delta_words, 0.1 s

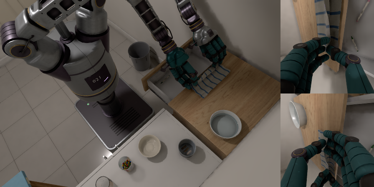R 156 1029 640, 49 69 -53, -46 72 52, 0, tips 0 -19 232, 37 -1 232, 0 9 236, -37 -2 232. L 325 1031 785, 47 69 -55, -45 72 52, 0, tips 0 9 230, 37 -4 232, 0 -18 237, -37 -4 232. Camera 1220, -13 86 49, 99 15 0

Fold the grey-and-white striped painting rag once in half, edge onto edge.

R left 3 down 6 away 4 tipaway 0t500513494i500500500m500489496r500500500 L left 3 down 8 away 5 tipaway 0 open 1t500492497i500501500m500514495r500500500
